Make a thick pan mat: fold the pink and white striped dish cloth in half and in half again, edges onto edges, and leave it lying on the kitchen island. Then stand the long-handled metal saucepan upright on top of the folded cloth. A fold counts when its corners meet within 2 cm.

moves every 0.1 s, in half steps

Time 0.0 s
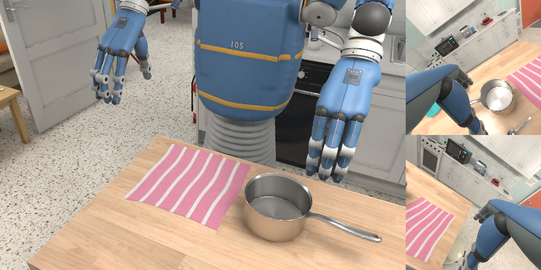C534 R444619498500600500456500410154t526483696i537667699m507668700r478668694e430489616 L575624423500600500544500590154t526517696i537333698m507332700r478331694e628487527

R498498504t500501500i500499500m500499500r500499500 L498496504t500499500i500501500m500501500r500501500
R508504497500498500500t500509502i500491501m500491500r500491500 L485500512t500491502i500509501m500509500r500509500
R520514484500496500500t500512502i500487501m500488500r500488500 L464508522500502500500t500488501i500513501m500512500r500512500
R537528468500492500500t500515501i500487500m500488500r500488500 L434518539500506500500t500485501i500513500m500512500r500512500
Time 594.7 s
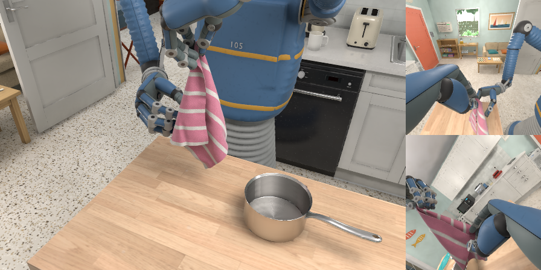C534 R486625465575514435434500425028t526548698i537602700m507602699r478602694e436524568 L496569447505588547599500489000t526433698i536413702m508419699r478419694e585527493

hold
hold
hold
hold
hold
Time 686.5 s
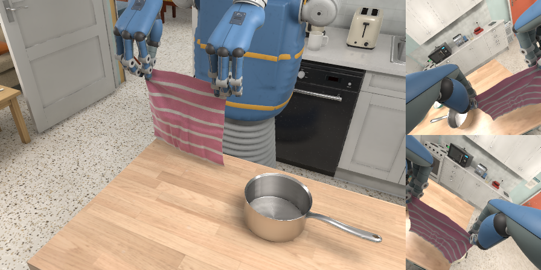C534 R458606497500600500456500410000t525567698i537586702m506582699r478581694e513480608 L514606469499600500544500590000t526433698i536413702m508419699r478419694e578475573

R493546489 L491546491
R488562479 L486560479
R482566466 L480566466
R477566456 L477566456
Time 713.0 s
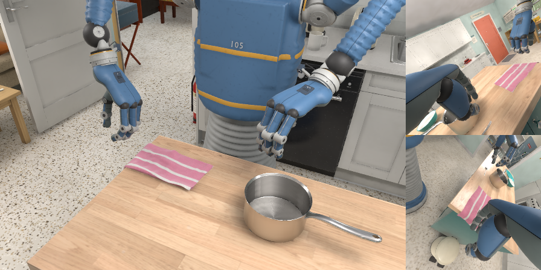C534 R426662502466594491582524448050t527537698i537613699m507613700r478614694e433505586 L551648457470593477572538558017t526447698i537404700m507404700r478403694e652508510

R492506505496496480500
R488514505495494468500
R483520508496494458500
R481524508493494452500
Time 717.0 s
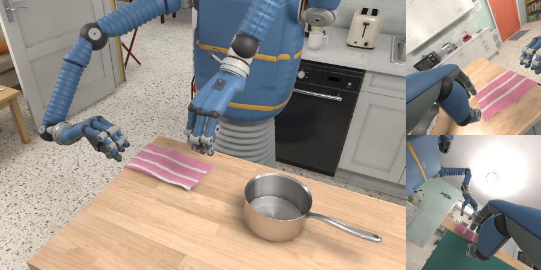C534 R425687502579547461542412479050t527537698i537613699m507613700r478614694e394611594 L500654472495600493557509582050t526463698i537387700m507387700r478386694e583497519

L371530532508484497500e319534577
L371532532506482497500e340548565
L370532530506482495500e370560542
L377542531506484497500e409578491
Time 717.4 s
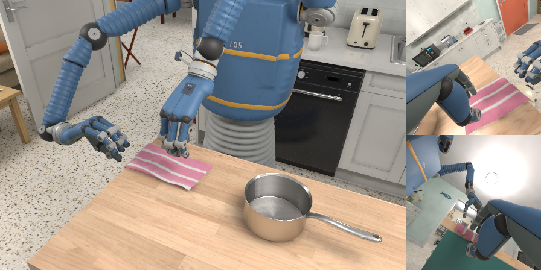C534 R425687502579547461542412479050t527537698i537613699m507613700r478614694e394610594 L479660476499600497549503587050t526463698i537387700m507387700r478386694e557502531

L390560530506488497500e443600440
L418572523504492500500e474610404
L451572515e495608394
L479556506e505586415
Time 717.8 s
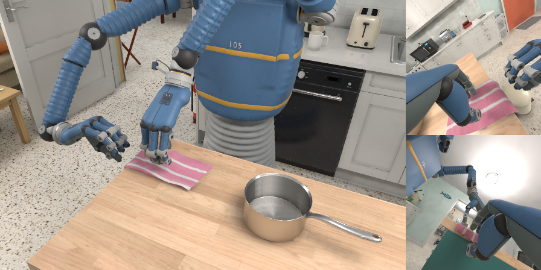C534 R425687502579547461542412479050t527537698i537613699m507613700r478614694e394610594 L466671480502600500544499590050t526463698i537387700m507387700r478386694e550515523

Le506556443
hold
L502500502
hold
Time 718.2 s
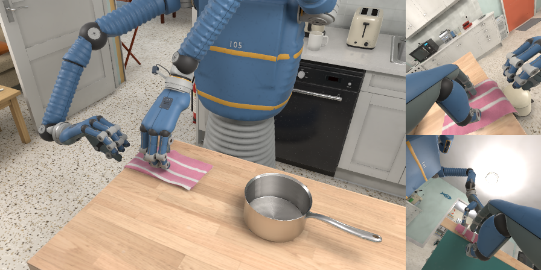C534 R425686502579547461542412479050t527537698i537613699m507613700r478614694e394610594 L465673480500600500544500590050t526463698i537387700m507387700r478386694e551520516

hold
hold
hold
L506498499
L510498499
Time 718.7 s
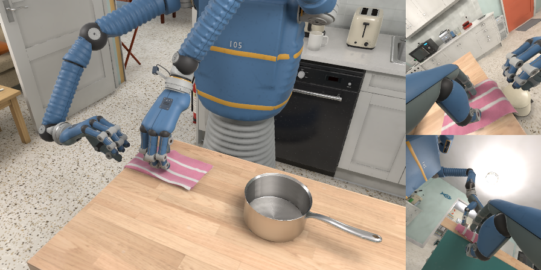C534 R425687502579547461542412479050t527537698i537613699m507613700r478614694e394610594 L465674480500600500544500590050t526463698i537387700m507387700r478386694e551521516

L510498499500498500500
hold
hold
hold
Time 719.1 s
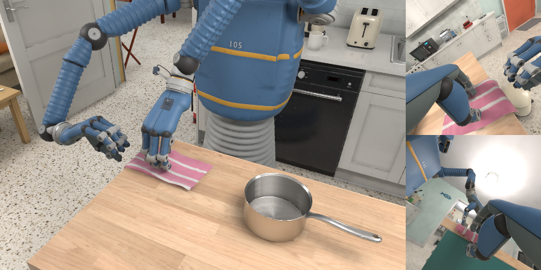C534 R425687502579547461542412479050t527537698i537613699m507613700r478614694e394610594 L466674480500600500544500590050t526463698i537387700m507387700r478386694e552521516

hold
L504502502
L504508502
L504512502
L504512502
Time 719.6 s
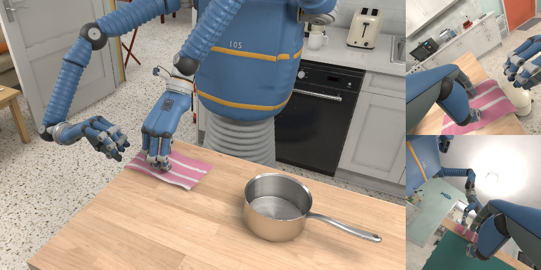C534 R425687502579547461542412479050t527537698i537613699m507613700r478614694e394610594 L466675480500600500544500590050t526463698i537387700m507387700r478386694e551522516

L502508500
L502504502
L502504502
L504504502
hold
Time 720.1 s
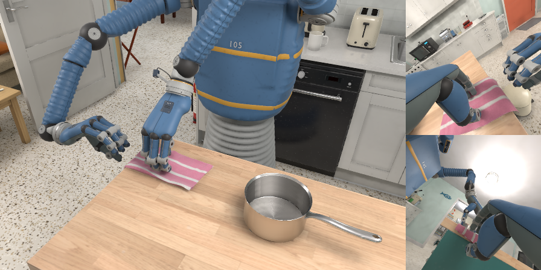C534 R425687502579547461542412479050t527537698i537613699m507613700r478614694e394610594 L466676480500600500544500590050t526463698i537388700m507387700r478386694e551523515

L504504502t500501501
hold
hold
L506504501
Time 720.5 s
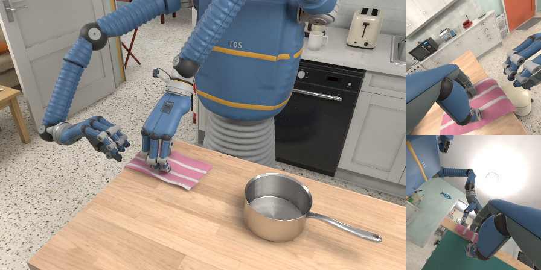C534 R425687502579547461542412479050t527537698i537613699m507613700r478614694e394611593 L466676480500600500544500590050t526463698i537388700m507387699r478386694e551523515

L512504499t501501500i500499500
L520502496
L527502491
L533502489
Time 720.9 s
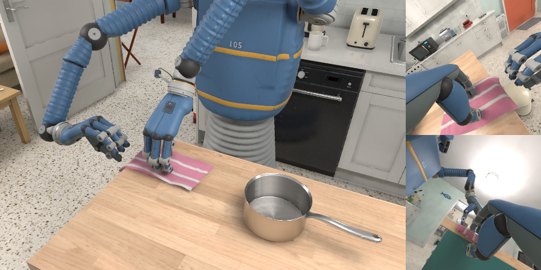C534 R425687502579547461542412479050t527537698i537613699m507613700r478614694e394611593 L468676479500600500544500590050t528463698i537387700m507387700r478386694e552522514

L537502486
L535502486t499500500
L529502489t498500500
L521502494
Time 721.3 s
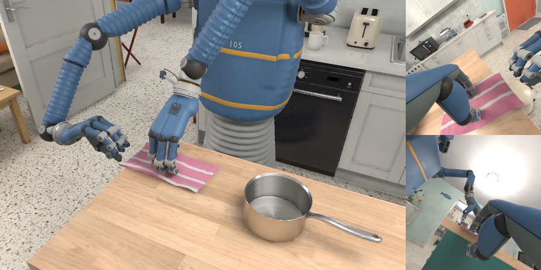C534 R425687502579547461542412479050t527537698i537613699m507613700r478614694e394611593 L472676477500600500544500590050t527463698i537387700m507387700r478386694e555521513

hold
L510502499
hold
Lt498501500
hold
Rt500502500i500498500m500497500r500497500
R512492499t500511500i500490500m500489500r500489500 Li500501500
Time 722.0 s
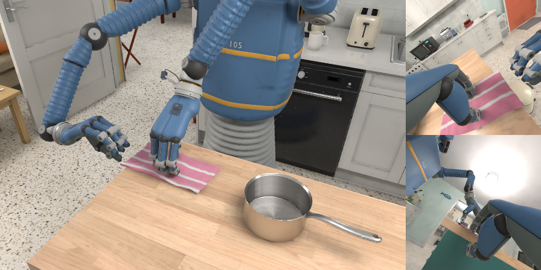C534 R425687502579547461542412479049t527537698i537612699m507612700r478613694e394611593 L473676476500600500544500590050t526463698i537387700m507387699r478386694e556521512

R524488496t500511500i500489500r500489500
R539484490t500506499i500498499m500498499r500495500
R551480485t500499500i500499500m500498500r500498500
R558476482500498500500t500503499i500498500m500498500
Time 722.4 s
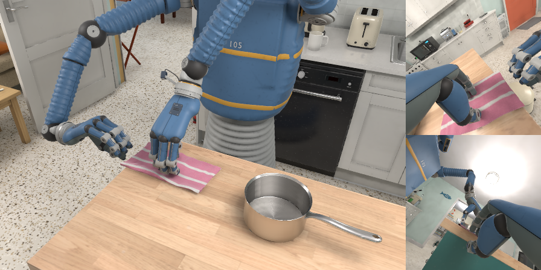C534 R428686501579547461542412479032t527547697i537605699m507604699r478603694e393608593 L473676476500600500544500590050t526463698i537388700m507387699r478386694e556521512

R560474480t501515496i500490498m500493498e511482475 Lt500501500
R560474480t500500501i500500501m500499500
R560472478t500500501i500499500m500499500
R552476480t500507498i500495499m500497499 Li500499500
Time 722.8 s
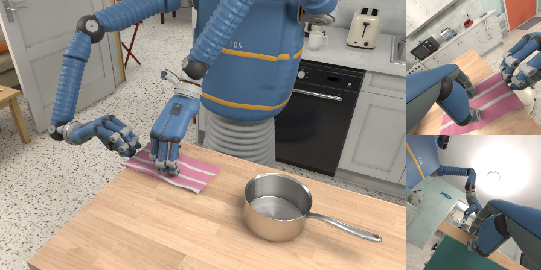C534 R439682497579547461542412479024t527550697i537601699m507600699r478602694e393602591 L473676476500600500544500590050t526463698i537388700m507387699r478386694e556521512

R543478483t500498500i500501500m500501500
R527486491t499495501i500503501
R515488494498500500500
Rt500497501
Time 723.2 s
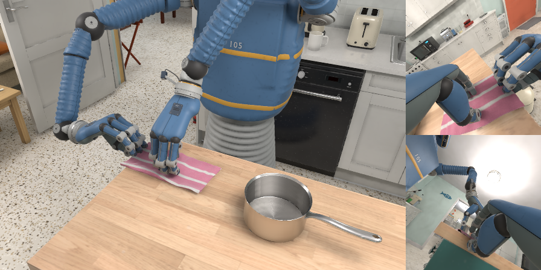C534 R444680495579547461542412479026t526549697i537601700m507601699r478602694e393599590 L473676476500600500544500590050t526463698i537387700m507387699r478386694e556521512

R504494502
Lt499500500
Lt500500501
L504500502t500500501i500500501
L500502504t500501500
L495502507t500501499
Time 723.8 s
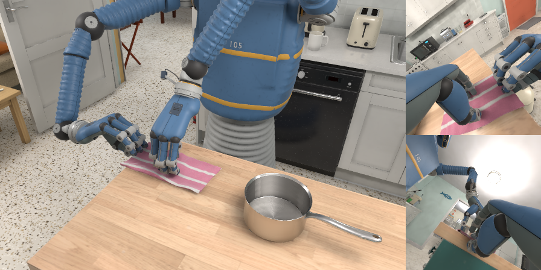C534 R444680495579547461542412480027t526548698i537601700m507601699r478602694e393599590 L473676476500600500544500590050t526463698i537388700m507387699r478386694e556521512

L487502511
L481502514i500499500
L477502514
L479502514
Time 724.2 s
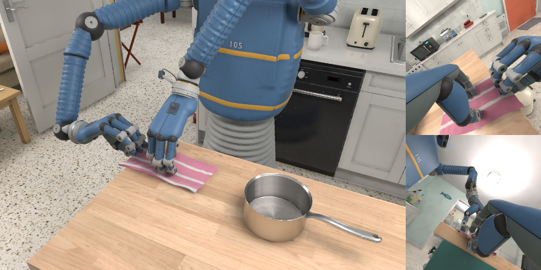C534 R444680495579547461542412480027t526548698i537601700m507601699r478602694e393599590 L470676478500600500544500590050t526464697i537388700m507387699r478386694e553522514

L483502514t501499500
L489502511t501499501i501499500
Li501499499
hold
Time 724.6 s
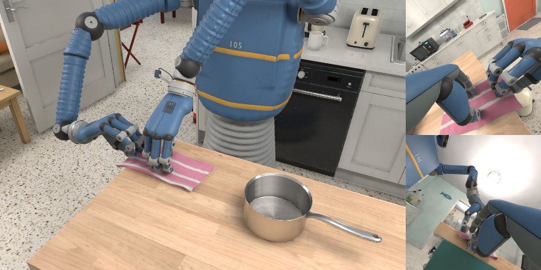C534 R444680495579547461542412480027t526548698i537601700m507601699r478602694e393599590 L468676479500600500544500590050t526463698i537387700m507387699r478386694e551522515

hold
Lt501501500
Li499500500
hold
L498502504
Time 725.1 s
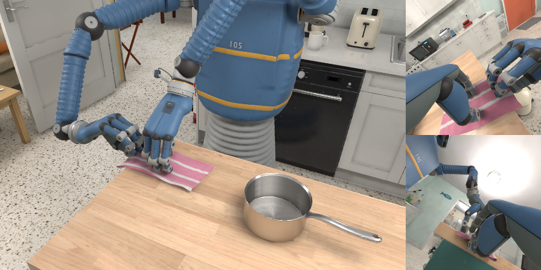C534 R444680495579547461542412480027t526548698i537601700m507601699r478602694e393599590 L467676479500600500544500590050t526462698i537387699m507387699r478386694e551522515

L495500507t502501500
hold
L497500506t502501500
hold
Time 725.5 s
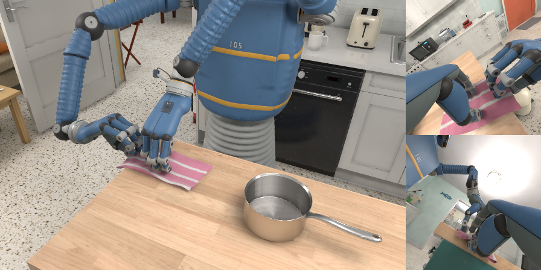C534 R444680495579547461542412480027t526548698i537601700m507601699r478602694e393599590 L466676480500600500544500590050t527463698i537387699m507387699r478386694e551522516

Li500501501
hold
hold
R498498504t500505500i500495500m500496500r500495500
R494498505502500500500 Lt500501501
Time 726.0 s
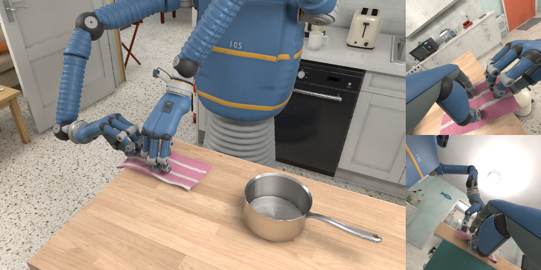C534 R444680495579547461542412480025t526549698i537600700m507600699r478601694e393599590 L466676480500600500544500590050t527463698i537388700m507387699r478386694e551522516

R493498507t500505500i500495500m500496500r500494500 Li501499500
R493498507t500504500i500495500m500496500r500494500
R495498507t500504500i500495500m500496500r500494500 Lt500501500
R494498505t500504500i500495500m500496500r500494500 Li500500499
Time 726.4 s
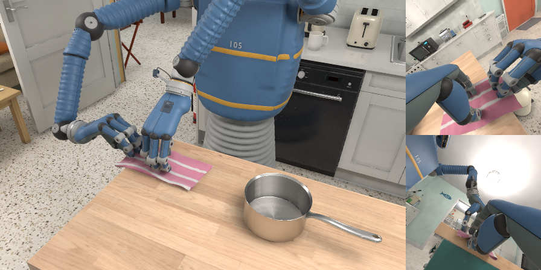C534 R442680496579547461542412479013t527555698i537593700m507594699r478593694e393600590 L466676480500600500544500590050t527463698i537387700m507387699r478386694e551522516

R498498504t500504500i500495500m500496500r500494500
Rt500504500i500495500m500496500r500494500
Rt500504500i500494500m500496500r500494500 Lt500501500
Rt500504500i500494500m500496500r500494500 Li500500501
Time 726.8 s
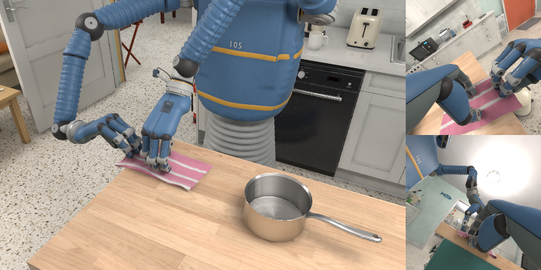C534 R442680496579547461542412479002t527560698i537587700m507589699r478585694e393600591 L466676480500600500544500590050t527463698i537387699m507387699r478386694e551522516

Rt500504500i500494500m500496500
Rt499505500i500494499m500496500
Rt500506500i500495499m500496501 Lt499501500
Rt500503499m500495500
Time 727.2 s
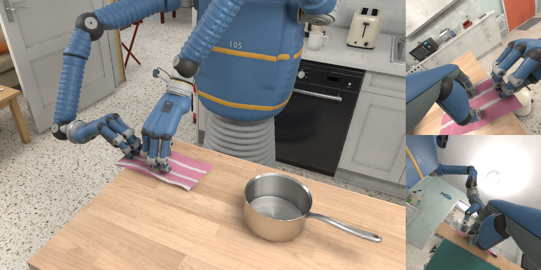C534 R442680496579547461542412479000t526561699i537584701m507584700r478581694e393600591 L466676480500600500544500590050t527463698i537388700m507387699r478386694e551522516

Rt500505498m500500499 Li499500500
Rt501517495i499489496m500497498
R506496499t503530490i499483494m501494497
Rt504537486i498478491m501491496
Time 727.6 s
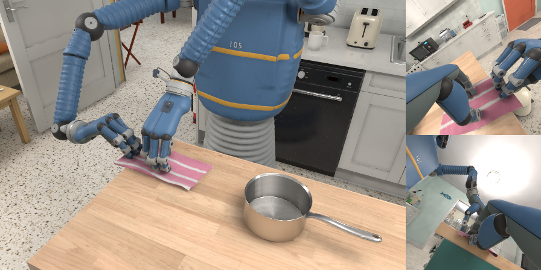C534 R442680496579547461542412479000t526564699i538584701m507582699r478581694e393600591 L466676480500600500544500590050t526463698i536388700m507387699r478386694e551523516

Lt500501500
hold
hold
Li501499499
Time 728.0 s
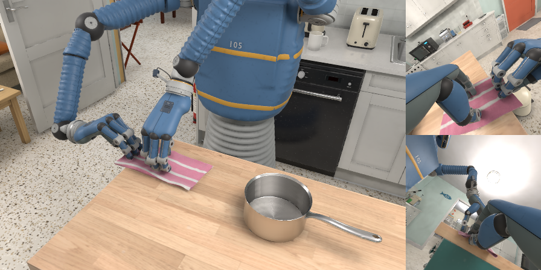C534 R442680496579547461542412479000t525565698i537585701m507582699r478581694e393600591 L466676480500600500544500590050t526463698i536388700m507387699r478386694e551523516

hold
hold
R506488501503502508500 L508476501
R508480499508502517500 L516448498t500500501i500498501r500502500
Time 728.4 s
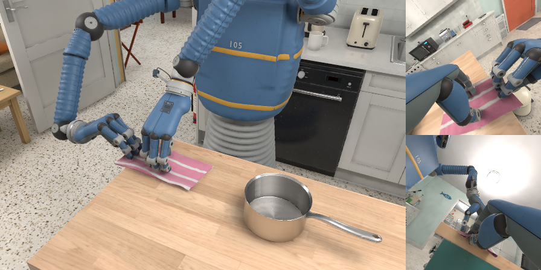C534 R442680496579547461542412479000t525565698i537585701m507582699r478581694e393599591 L466676480500600500544500590051t526463698i537387699m507387699r478386694e551522516

R514468497513500529500 L539418492496504502500t500496500i500500501m500501500r500504500
R517460494518500538500 L565404485494508503500t500499500m501500500r500499500
R523456492520498542500 L596412478492512505500i500502500m500499500r500498500
R529458487521500544500 L618428472492514505500t500502500m500499500e617448468
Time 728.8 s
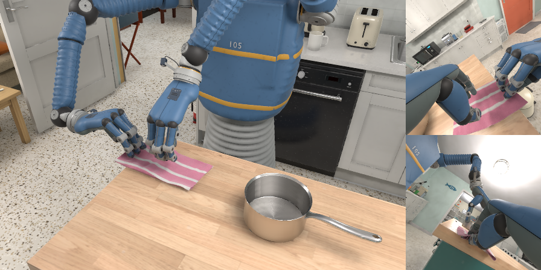C534 R444676495570563465556422472000t525565698i537585701m507582699r478581694e390582592 L473663478498600497547504588049t526462698i537387700m507387700r478387694e561511517

R531462487521498544500 L631444468490516505500
R533464485521498544500 L635452468490518505500
R535464484521498544500e550374461 L638456470490518505500
R535464484521500544500 L640458469490518505500
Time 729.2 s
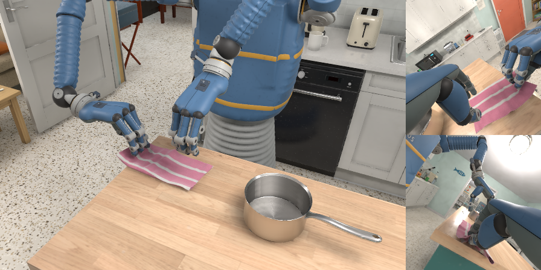C534 R448673492553581474573441464000t525565698i537585701m507582699r478581694e393561590 L493654472494599490555512583050t526463698i537387700m507387700r478387694e585505510

R537464484521500544500 L642468469491518507500
R537466484521500544500 L642478469489518509500e669512464
R538468482521498544500 L644488469489518511500e659512477
R538472482521498544500 L645494467489520511500e646510495
